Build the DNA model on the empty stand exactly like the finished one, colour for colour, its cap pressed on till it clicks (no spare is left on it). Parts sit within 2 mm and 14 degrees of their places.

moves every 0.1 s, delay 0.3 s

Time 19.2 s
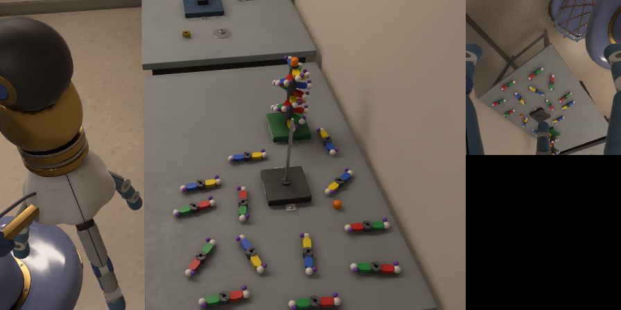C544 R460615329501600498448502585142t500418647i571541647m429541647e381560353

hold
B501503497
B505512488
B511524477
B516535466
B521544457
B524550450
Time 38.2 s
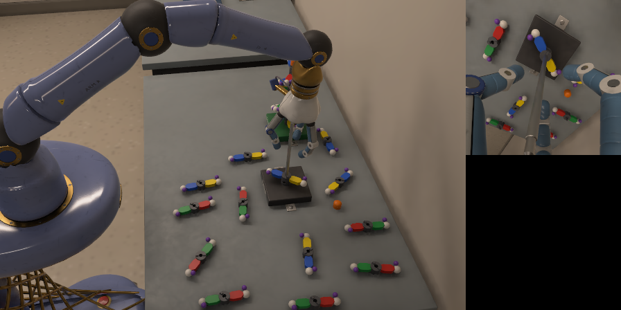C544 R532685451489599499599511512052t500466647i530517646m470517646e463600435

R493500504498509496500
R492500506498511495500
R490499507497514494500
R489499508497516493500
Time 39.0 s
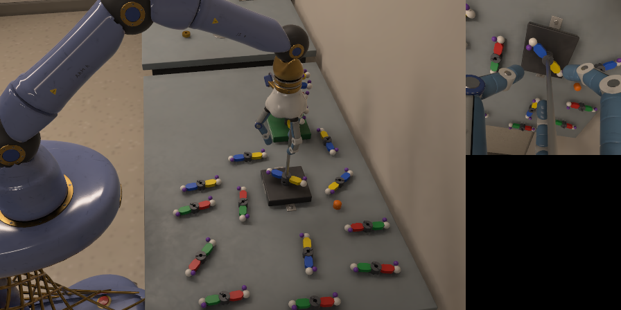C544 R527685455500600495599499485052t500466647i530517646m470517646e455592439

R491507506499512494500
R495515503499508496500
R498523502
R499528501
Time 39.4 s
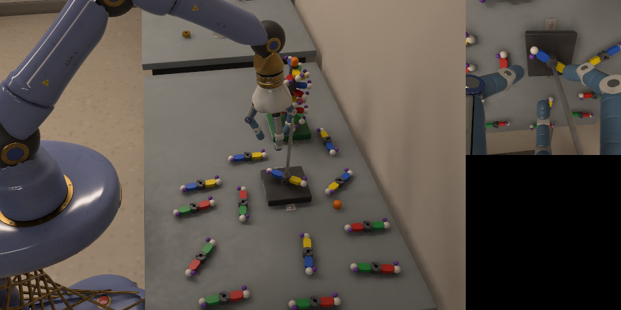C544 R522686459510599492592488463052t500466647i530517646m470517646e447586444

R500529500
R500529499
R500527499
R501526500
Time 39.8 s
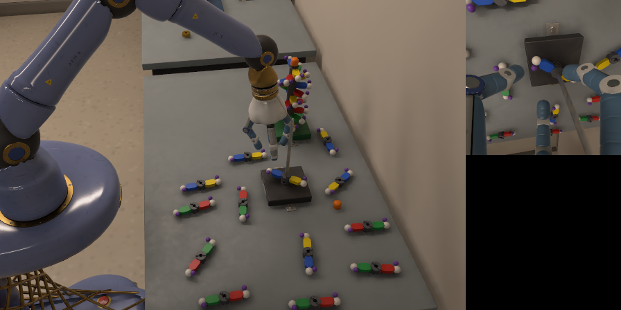C544 R521696460512599491590486459052t500466647i530517646m470517646e448589448

R500522500
R500518499
R500513499
R500510500
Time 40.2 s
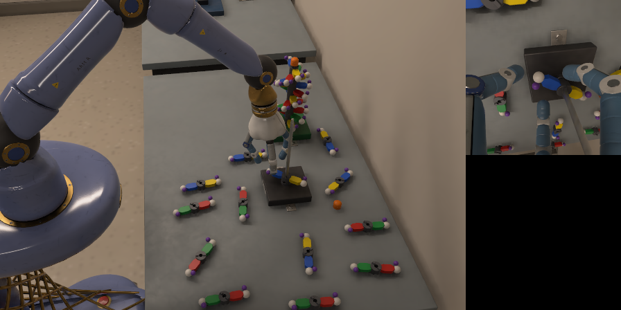C544 R522708459512599491590486459052t500466647i530517646m470517646e452594450

hold
R500501500
hold
hold
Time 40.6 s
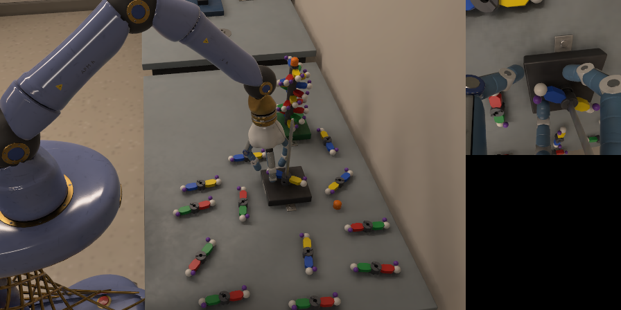C544 R522713459512599491590485459052t500466647i530517646m470517646e454598451

R500499501500501500500
R502499503499502501500
R504500504499504501500
R505501505499507501500
R504500504499510500500
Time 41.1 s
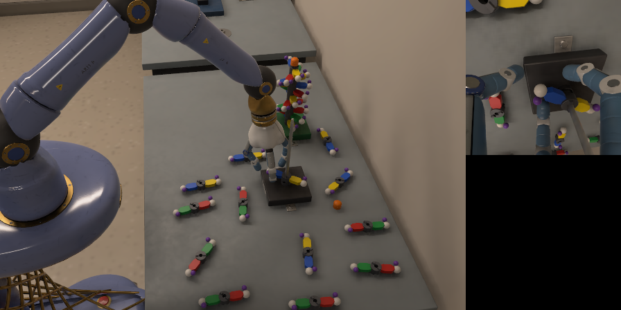C544 R522713460512599491590486458052t500466647i530517646m470517646e454598451

R504500503500511500500
R504501503500512500500
R504500502500512500500
R503500503500512500500
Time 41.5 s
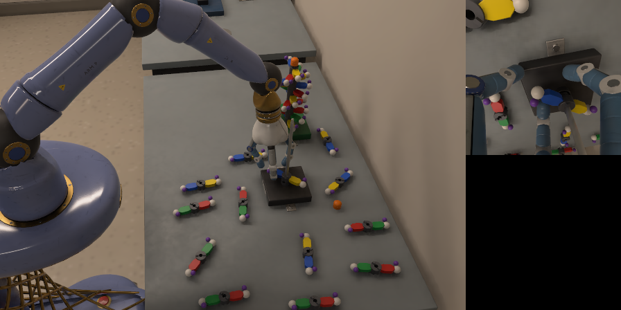C544 R524713462509599488584486448052t500466647i530517646m470517646e455601453

R504500503500512500500
R505500503500511500500
R505500502500511500500
R505500502500512500500
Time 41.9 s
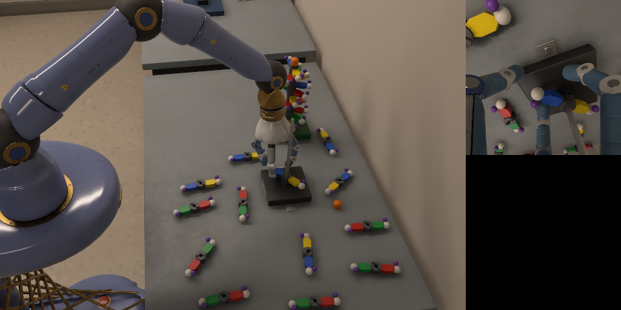C544 R525713463507599487574486434052t500466647i530517646m470517646e456605456

R505500502500512500500
R505500502500511500500
R505500501500511500500
R505500501500512499500
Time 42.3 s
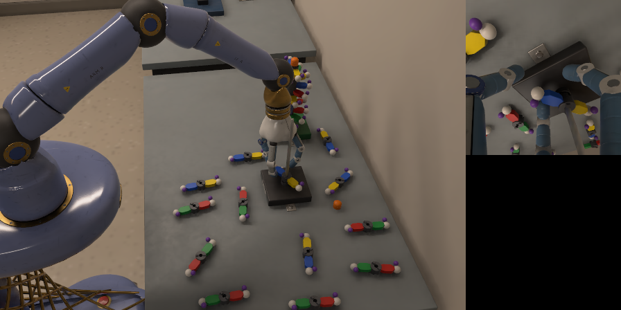C544 R527714464504599486561486422052t500466647i530517646m470517646e457609457

R505500501500512499500
R505500501500511500500
R505500500500510500500
R504500499500509500500
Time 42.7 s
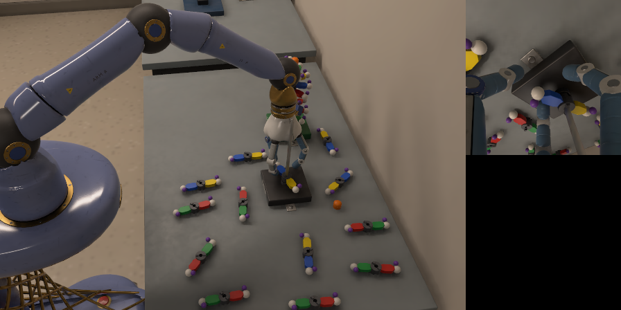C544 R530714465502599485547486413052t500466647i530517646m470517646e459613458

R504500500500508500500
R503500500500506500500
R501500500500504500500
hold
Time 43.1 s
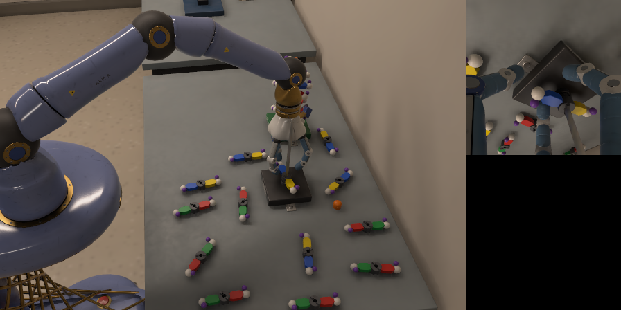C544 R532714465500599485533486407052t500466647i530517646m470517646e461616458

R500499500500501500500
hold
hold
R500495500
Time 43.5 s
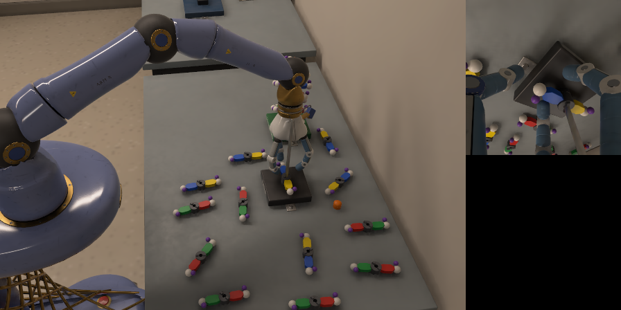C544 R532714465499599485529486405052t500466647i530517646m470517646e461618457

R500488500
R499481500
R496478501500499500500
R488478504501496501500e487479504
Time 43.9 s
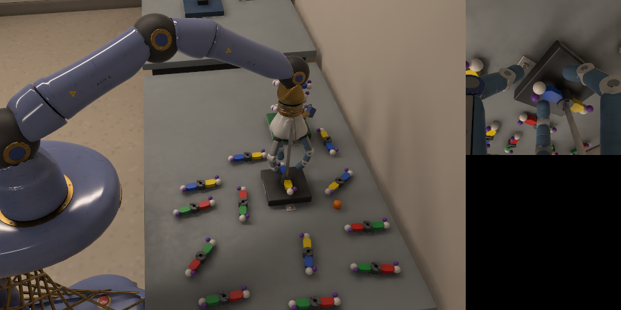C544 R533712466499599485528486405052t500466647i530517646m470517646e461618457

R479482506502492501500
R472489506503488502500
R469495504504485503500
R474498497504484503500
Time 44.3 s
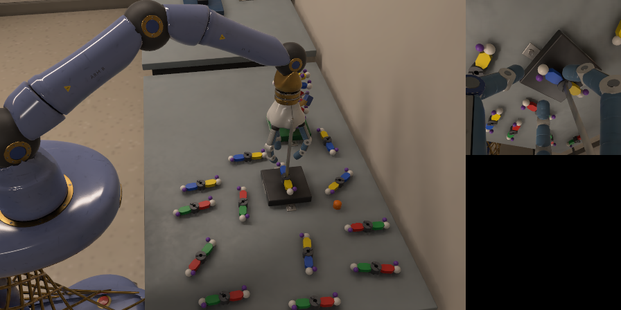C544 R529703467499599486532487406052t500466647i530517646m470517646e458611458

R480499492503484502500
R484500488503484502500
R486500488503483502500
R488499487502483502500
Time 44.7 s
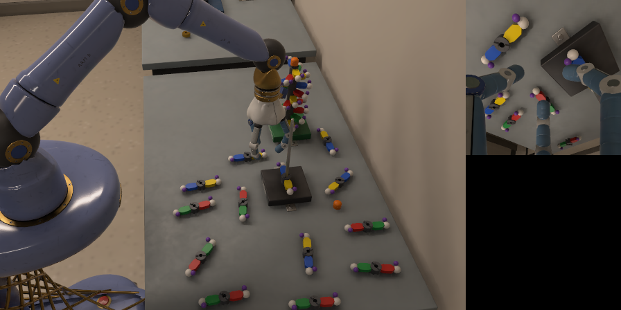C544 R517701467499600491552493415052t500466647i530517646m470517646e450598457

R490499487502483502500
R491501487502483502500
R492501486502483501500
R492501486502484501500
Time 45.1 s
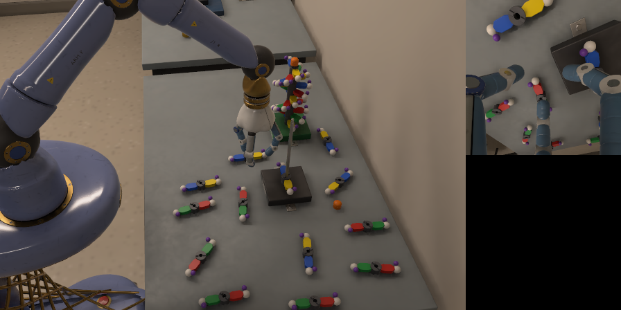C544 R511701461498600495572497431052t500466647i530517646m470517646e448591451

R492501485502484501500
R493502484502483501500
R494503483501483501500
R496505481501484501500
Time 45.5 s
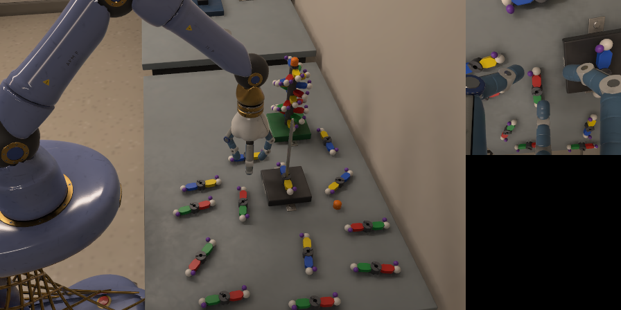C544 R507702455498600497587500451052t500466647i530517646m470517646e447587445

R498506479502484500500
R499508478502484500500
R499509479501485500500
R500514483500488501500
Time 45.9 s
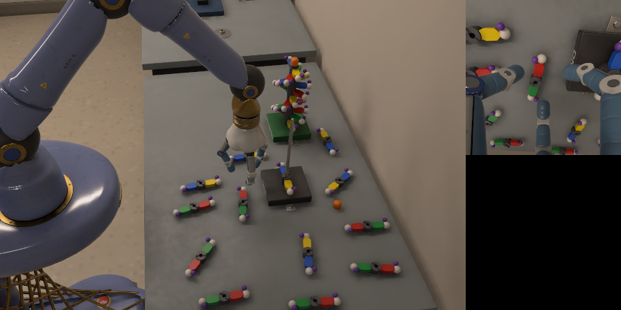C544 R505704447498600499597502474052t500466647i530517646m470517646e448584439

R500518487500491500500
R500521493501495500500
R500521497
R501519500500500500500
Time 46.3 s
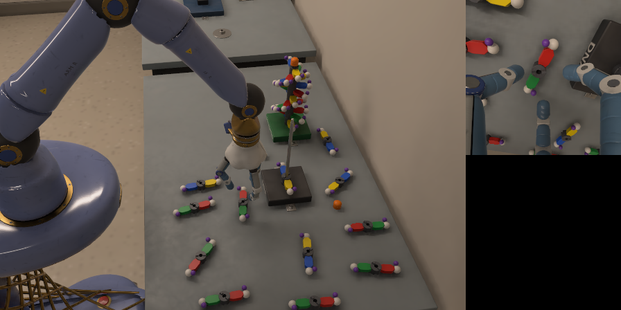C544 R505709439497600500600503495052t500466647i530517646m470517646e451585432

R500516500
R499512500
R499508499
hold
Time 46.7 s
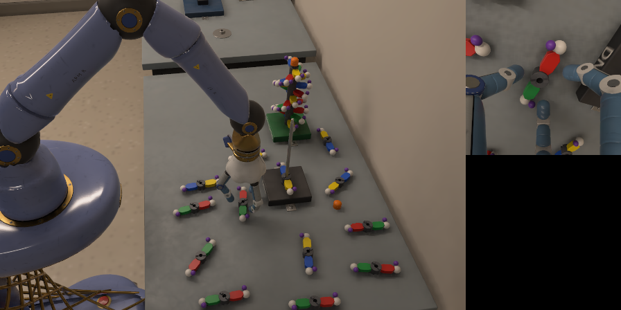C544 R505717438497600500600503498052t500466647i530517646m470517646e456590431

hold
R500500500
hold
Rt500503500i498499500m502499500
Rt500508500i493496500m506496500
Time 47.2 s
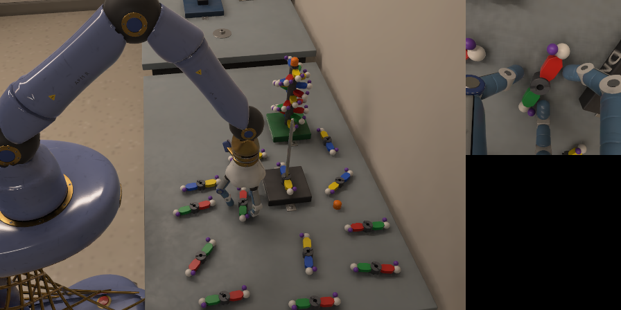C544 R505720437497600500600503498052t500466647i530517646m470517646e458592431

Rt500511500i490494500m510494500
Rt500502499i497498499m503498499
Rt500506498i493496498m508496498
Rt500503500i497499500m502499500
Rt500502500i497499500m502499500
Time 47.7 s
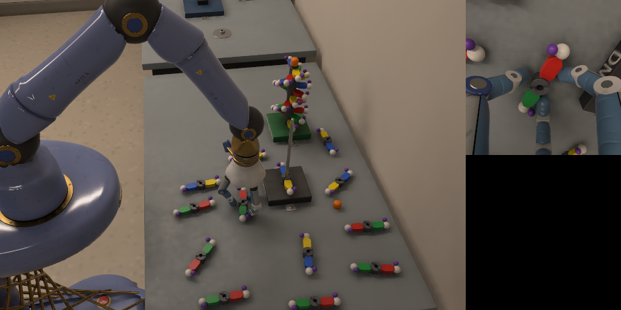C544 R505720437497600500600503498036t500475647i523513646m477513646e458592431

Rt500504499i494497498m505497498
Rt500508496i489493495m511494495
hold
Rt500510496i492494496m508494496
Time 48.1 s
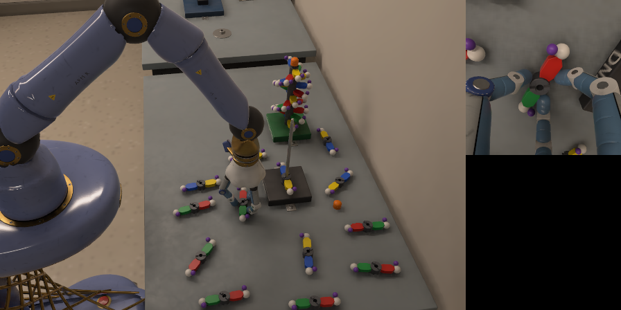C544 R505720437497600500600503498030t500476646i520512646m480512646e458592431

Rt500509497m504495498
Rt500509497
Ri497496499m503495499
Rt500507498i498496500m502496500
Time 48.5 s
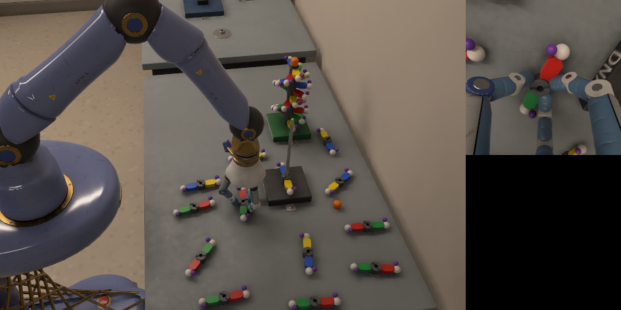C544 R505720437497600500600503498017t500479645i511509642m489509642e458592431

Rt500506498i500497500m500497500
Rt500504499i502498500m498498500
R500499500t500502499i504499501m496499501
R500494500t500501500i505500502m495499502
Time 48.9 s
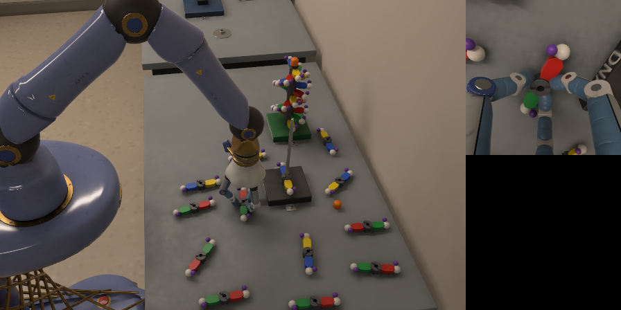C544 R505720437497600500600503498017t500479645i511509644m489510643e458592431

R500488499t500501500i505500502m494500502
R500480499500499500500t500501500i505501501
R501473500500497500500t500501500m496501501
R501466501500496500500i503500501
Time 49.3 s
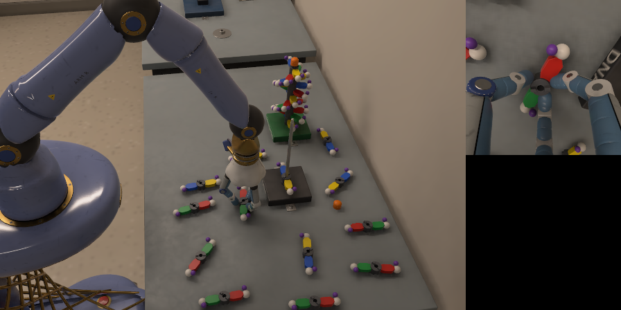C544 R505719437498600500600503498021t500478646i514510645m486510645e458591431

R501461502499494501500t500500499
R501456501499491501500t500501499i500499500m500499500
R501453501499488501500
R501452500499486501500t500504499i496498498m503498499
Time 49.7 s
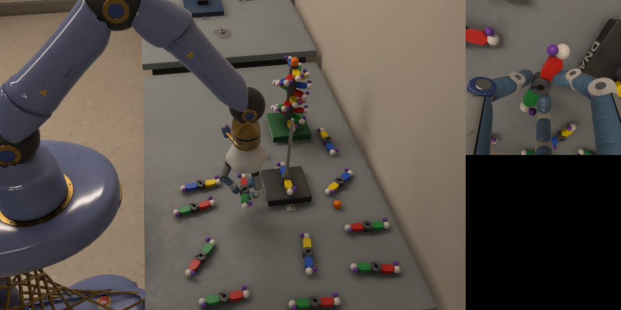C544 R505706437498600500600502502027t500478647i518511646m482511646e452585430

R501453500499484501500t500506499i495497498m505497498
R500454500499483502500
R501455501499482502500t500504499m503497499
R505458503499482502500t500503499i499498500m500498500
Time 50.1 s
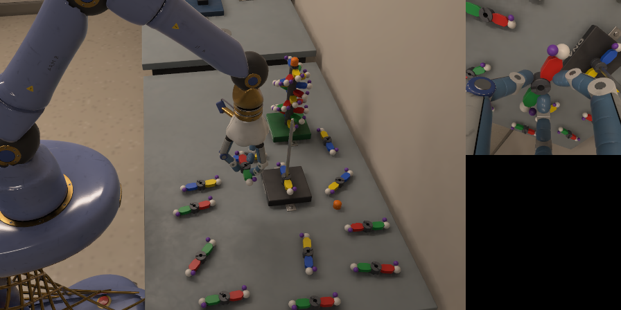C544 R506686437497600498598503521025t500479646i517511645m483511646e443577427

R510462506500482502500t500502499i501498500m498499500
R519469510500484502500t500501499i501499500m498500500
R526477514499487502500m497500501
R529485517499490501500i502500500
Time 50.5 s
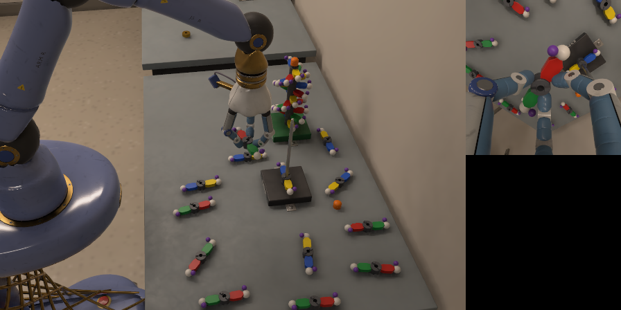C544 R507667438496600496589505546022t500479646i516511645m485510645e437572424

R529492517500492500500t500501500i502500501
R528497516500494500500
R527500515500495500500t500500501m499500500
R523502513500497500500i501499500m498500500
